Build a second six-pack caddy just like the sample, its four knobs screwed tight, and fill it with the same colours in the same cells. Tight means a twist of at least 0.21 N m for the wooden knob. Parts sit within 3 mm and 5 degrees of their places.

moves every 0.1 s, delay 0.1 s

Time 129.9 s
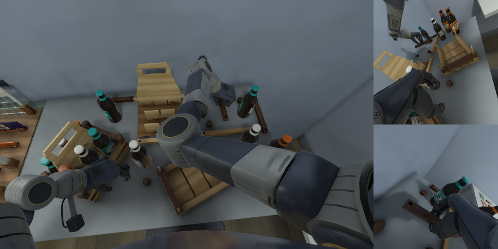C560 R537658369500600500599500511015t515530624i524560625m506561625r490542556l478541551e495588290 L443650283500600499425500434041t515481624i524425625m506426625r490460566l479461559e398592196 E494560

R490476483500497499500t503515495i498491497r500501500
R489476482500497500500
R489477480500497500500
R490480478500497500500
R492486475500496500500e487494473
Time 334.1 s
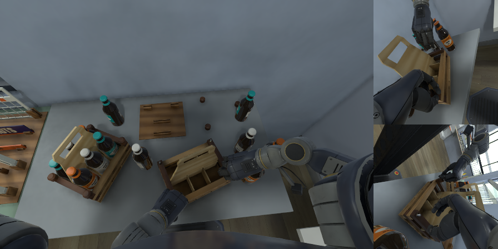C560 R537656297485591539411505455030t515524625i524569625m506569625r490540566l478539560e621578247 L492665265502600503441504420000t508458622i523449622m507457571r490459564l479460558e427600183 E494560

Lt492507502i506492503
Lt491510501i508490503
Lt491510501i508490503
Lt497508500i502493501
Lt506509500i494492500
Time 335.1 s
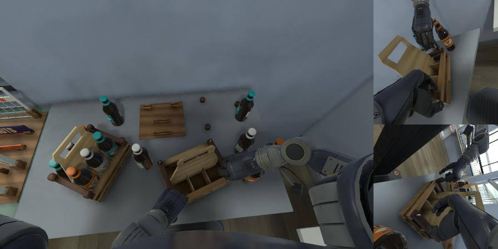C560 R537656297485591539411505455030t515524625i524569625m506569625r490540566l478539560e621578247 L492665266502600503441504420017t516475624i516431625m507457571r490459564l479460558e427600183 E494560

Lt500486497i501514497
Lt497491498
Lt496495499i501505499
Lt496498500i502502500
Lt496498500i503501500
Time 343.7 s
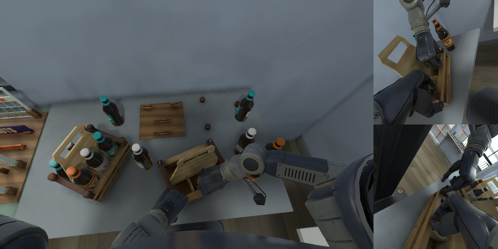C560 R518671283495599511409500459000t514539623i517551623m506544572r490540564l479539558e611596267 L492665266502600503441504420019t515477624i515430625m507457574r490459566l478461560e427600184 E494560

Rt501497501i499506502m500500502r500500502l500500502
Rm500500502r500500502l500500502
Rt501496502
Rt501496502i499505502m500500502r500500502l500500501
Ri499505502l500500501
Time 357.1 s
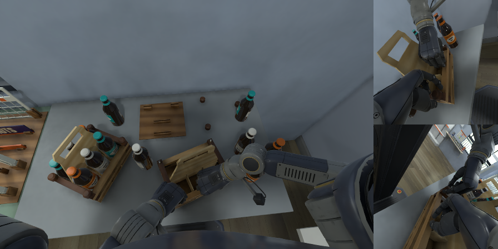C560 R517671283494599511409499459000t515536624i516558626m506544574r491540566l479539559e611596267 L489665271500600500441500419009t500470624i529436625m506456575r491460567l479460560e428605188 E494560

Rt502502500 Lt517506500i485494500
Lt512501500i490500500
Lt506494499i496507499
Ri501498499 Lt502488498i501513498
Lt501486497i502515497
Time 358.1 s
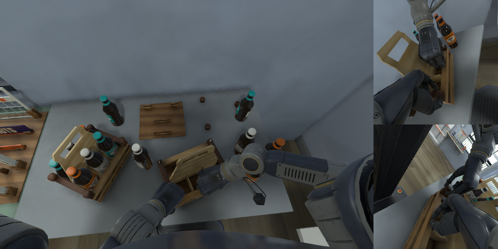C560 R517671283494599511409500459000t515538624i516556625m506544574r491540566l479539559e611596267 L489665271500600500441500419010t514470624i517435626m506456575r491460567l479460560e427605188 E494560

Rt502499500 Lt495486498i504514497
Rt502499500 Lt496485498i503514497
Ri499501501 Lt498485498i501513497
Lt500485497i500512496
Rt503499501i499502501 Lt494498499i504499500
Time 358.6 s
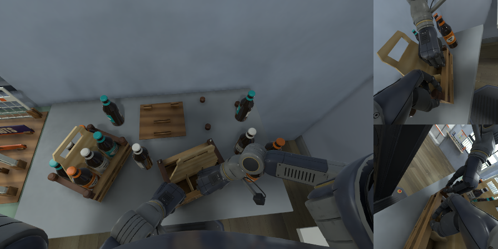C560 R517671284494599511409499459000t514536624i516555625m506544574r491540566l479539559e611596267 L489665270500600500441500419003t505467625i527442625m506456575r491460567l479460560e428605188 E494560

R502508501i499504501 Lt493501499i505496500
Lt495502500i503494501
Ri499505501 Lt503506500i498492500
R502507500 Lt512508500i490492500
Ri499505501 Lt517507500i485493500
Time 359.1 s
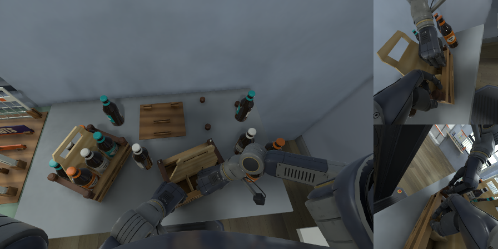C560 R517671283494599511409499458000t515537624i516556625m506544574r491540566l479539559e611596267 L489665271500600500441500419012t503471625i527434625m506456575r491460567l479460560e428605188 E494560

Lt514503499i487497500
Rt504498501i499505502 Lt507497499i493503499
Lt503490498i499511498
Rt504497501i499506502 Lt501487498i502515498
Lt498489498i502514498
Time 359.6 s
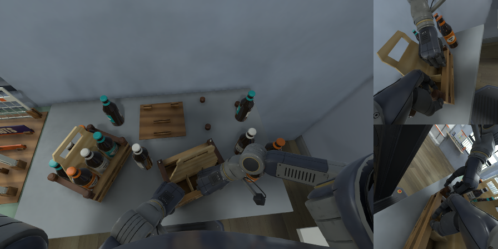C560 R517671283494599511409499458000t515537624i516555625m506544574r490540566l479539559e611596267 L489665271500600500441500419011t517470624i515434625m506456575r491460567l479460560e428605188 E494560

Lt497490498
Rt504497501i499508501
Ri498508501 L499501500t497489497i502512496
Li503513496
Rt503495501i498507502 Lt497489497
Lt497488497i503512496
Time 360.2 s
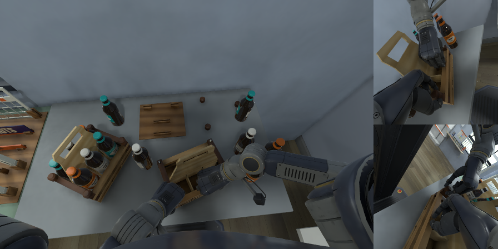C560 R517671283494599511409499458000t515538624i516557625m506544574r490540566l479539559e611596267 L489665271500600500441500419009t514470624i517436626m506456575r491460567l479460560e427605188 E494560

Rt504495502
Ri498508502 Lt498488497i502512496
Rt503495502 Lt497501500i502499500
Ri498508502 Lt496504500i502496500
Lt497505500i502494500
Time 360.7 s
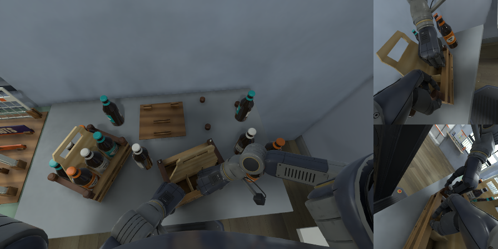C560 R517671283494599511409499459000t515538624i516557625m506544574r491540566l479539559e611596267 L489665270500600500441500419009t511470624i521437625m506456575r491460567l479460560e428605188 E494560

Lt499504500i499495500
Rt503494501 Lt504503500i496497500
Ri498509502 Lt507502500i493499500
Rt503493501 Lt508501500i494499500
Lt505497500i497503500
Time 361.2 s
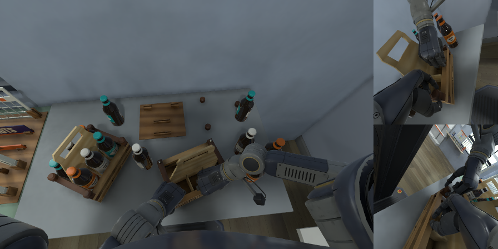C560 R517671283494599511409499458000t515537624i516556626m506544574r490540566l479539559e611596267 L489665271500600500441500419018t512476624i518430625m506456575r491460567l479460560e428605188 E494560

Lt502491499i499509499
Lt500486498i501514498
Lt497487497i502514497
Ri498510501
hold
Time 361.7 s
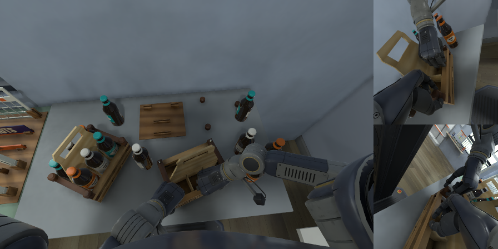C560 R517671283494599511409499459000t516535624i516556626m506544574r490540566l479539559e611596267 L489665271500600500441500419011t516470624i515434626m506456575r491460567l479460560e428605188 E494560

Rt502496502i498510502
hold
Rt501496502 Lt498489497
Li502513497
Rt501495501i499506501
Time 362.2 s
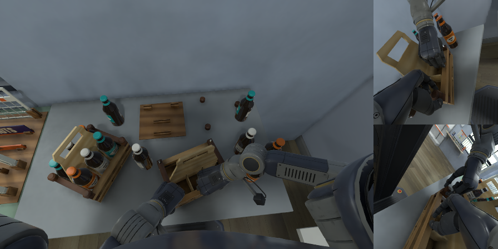C560 R517671283494599511409499459000t516536625i515560626m506544574r490540566l479539559e611596267 L489665271500600500441500419010t514470624i516435626m506456575r491460567l479460560e428605188 E494560

R501507501
Ri499505501 Lt500501500i501500500
Ri499504501 Lt499503500i501498499
Lt499505500i501496499
Rt500496500 Li500497500
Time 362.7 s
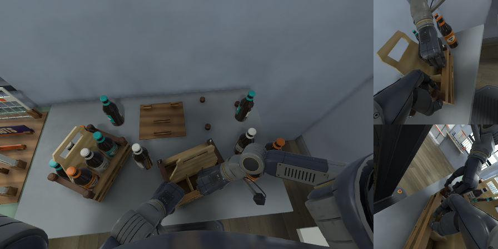C560 R517671283494599511409499459001t516536625i515560626m506544574r491540566l479539559e611596267 L489665271500600500441500419014t514473624i517433625m506456575r491460567l479460560e428605188 E494560

Ri499503500 Lt501503500i499498500
Lt503501500i498499500
Ri499503501 Lt504500500i498500500
R502507501t499498501i499502501 Lt503498500i498501500
Lt501494499i499506499
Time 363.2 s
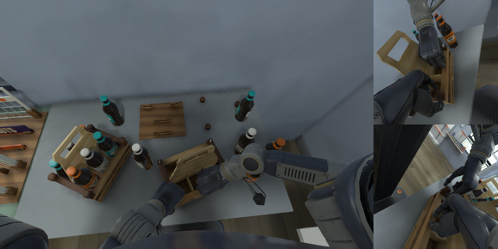C560 R517671283494599511409499459002t516534624i516559626m506544574r491540566l479539559e611596267 L489665271500600500441500419018t516476624i515430625m506456575r491460567l479460560e428605188 E494560

Rt499499501i499502501 Lt500488498i501512498
Rt499500500 Lt500486498i502514498
Lt497489498i502513498
hold
Rt499501500i500501500
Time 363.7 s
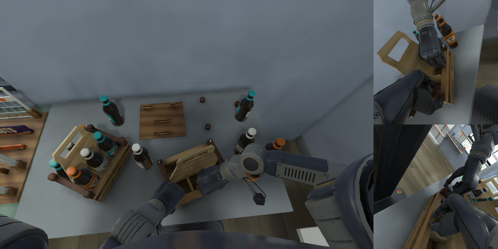C560 R517671283494599511409499459001t515535625i516558626m506544574r490540566l479539559e611596267 L489665271500600500441500419011t516471624i515435626m506456575r491460567l479460560e428605188 E494560

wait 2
Rt499501500
Rt499502500
hold
Ri500499500
Lt501491497i501510497
Ri500498499 Lt501498499i501502499
Lt500505500i500496500
Rt499502499 Li500496500
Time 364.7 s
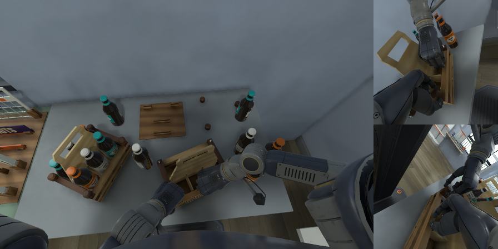C560 R517671283494599511409499459000t515536625i516559626m506544574r490540566l479539559e611596267 L489665271500600500441500419012t516471624i515434626m506456575r491460567l479460560e428605188 E494560

Ri500498499
hold
Ri500498500
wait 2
R502507501i500498500 Lm500501499r500500499
Rt500501500i500499500
hold
L499500501
L499499501
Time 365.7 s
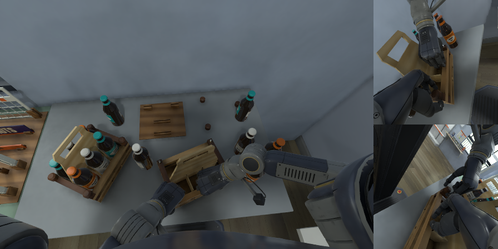C560 R517671283494599511409499459000t514537624i516556625m506544574r491540566l479539559e611596267 L489665271500600500441500419017t515476624i515431626m506456575r491460566l479461560e428605188 E494560

R503508501t501501500
Ri500501500
hold
Rt501500500
Lt500495500i500506500
hold
Rt502500500 Lt500495500i500507500
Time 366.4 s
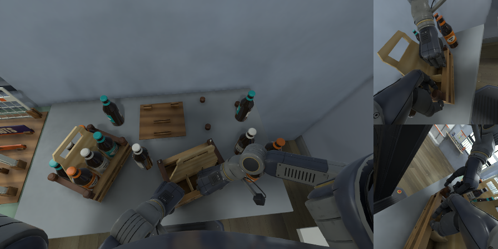C560 R517671283494599511409499459000t514537624i516557625m506544574r491540566l479539559e611596267 L489665271500600500441500419013t515473624i515433626m506457574r491460566l479461560e428605188 E494560

Lt500498500i500501499
Rt502499500 Lt500496499i501507498m500500499l500500499
Lt500493498i501510497m500500497r500500497l500500497
Ri500501501
Lm500500497r500500497l500500497
Rt502500501 Lm500500497r500500497l500500498
Rt502500501i499502501 Lm500500497l500500498
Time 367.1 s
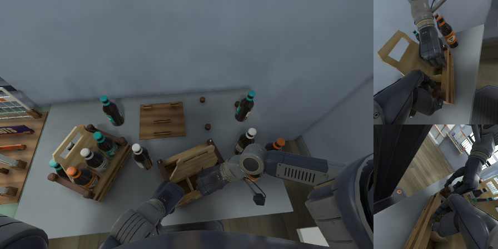C560 R517671283493599511409498459000t515536624i516556625m506544574r491540566l479539559e611596267 L489665271500600500441500419011t515472624i515435626m506456571r491460563l479460556e428605188 E494560

Ri499503501 Lm500500497r499500497l500500498
hold
Lm500500497r500499498l500499498
Ri499503500
R502507501
Rt502498500i499503500 Lm500499498r500499499l500499499
R502507501
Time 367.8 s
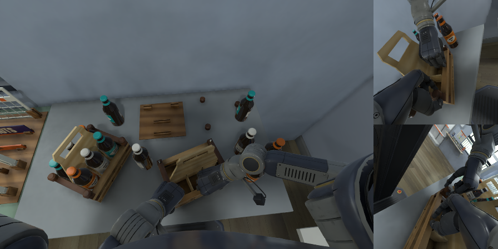C560 R517671283494599511409499458000t515538624i516557625m506544574r491540566l479539559e611596267 L489665271500600500441500419011t515472624i515435626m506456566r491459559l479459553e428605188 E494560

hold
Ri499503501 Lr499499499
hold
R502508501t502497501
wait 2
Li501506499m500500501r500500501l500500501
Lt500503500i500497500m500500502r500500502
Rt503497502i499504502 Lt500505500i500495500m500500503l500501502
Lm500500503r500501502l501501502
R503508501 Lr500501502
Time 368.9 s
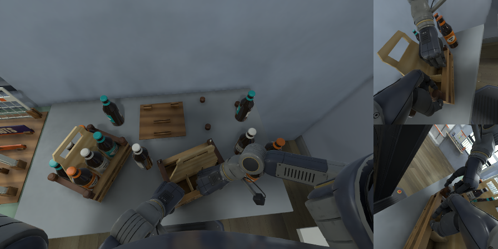C560 R517671283494599511409499458000t515537624i516556626m506544574r491540566l479539559e611596267 L489665271500600500441500419017t515475624i515431626m506455567r490458559l478459554e428605188 E494560

R503508501i499505501 Lm500500502r500500502l501500502
R503507501 Lr500500502
Lt500497500i500504500m500500502
R502507501t503495501i499505501 Lt501492499i501509499l500500501
Lt501488498i501512498r500500501
Lt498490498i501511498
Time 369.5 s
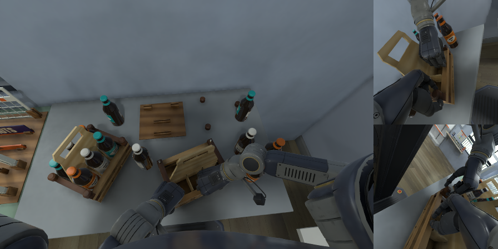C560 R517671283494599511409499458000t515538625i516557626m506544574r491540566l479539559e611596267 L489665271500600500441500419013t515472624i515434626m506456570r490459562l479459556e428605188 E494560

Li502510498m500500501
Rt503495501 Lt497491499i503510498
R502508501 Lt496491498i504510497
Rt503494501i499506501 Lt496490498i505510497l500500501
Lt495488498i505511497r500500501
Lt496488499i504511498
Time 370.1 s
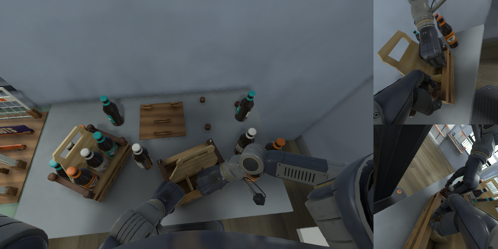C560 R517671283494599511409499458000t515537624i516557625m506544574r490540566l479539559e611596267 L489665271500600500441500419010t510471624i521436626m506456571r490459563l478459557e428605188 E494560

Lt497487499i503512498
Lt499487499
Lt496496500i503502500
Ri499507501 Lt496499499i504498500
Lt496501499i505497500
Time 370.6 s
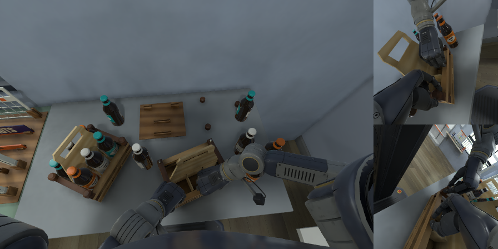C560 R517671283494599511409499458000t515537624i516557625m506544574r490540566l479539559e611596267 L489665271500600500441500419004t500467625i528441626m506456571r490459564l478459558e428605188 E494560

Lt499503499i501495500
Rt503494502i499506502 Lt506506500i495493500
Lt513508500i488492500
Rt503493502 Lt515507500i486494500
Lt511502500i490499500
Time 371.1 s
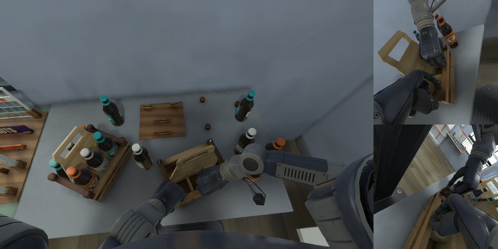C560 R517671283494599511409499458000t515537624i516557625m506544574r491540566l479539559e611596267 L489665271500600500441500419015t507474624i523432626m506456571r490459564l478459558e428605188 E494560

Lt505496499i495505499m500500501
Lt502490498i499510498
Lt501489498i500511498
Lt498491498i501510498
Li503510498
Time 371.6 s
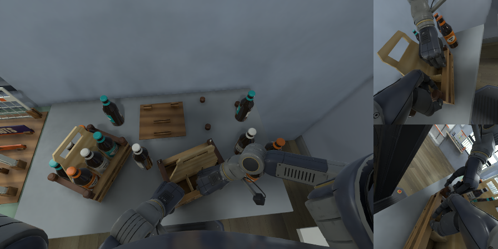C560 R517671283494599511409499458000t515537624i516557625m506544574r491540566l479539559e611596267 L489665271500600500441500419012t515471624i515434626m506456571r490459564l478459558e428605188 E494560

Lt496491498i504510498
Lt496490499i505510498
Rt503493502 Lt495489499i505511498
Lt495488498i504511497
Lt496487498i503511497
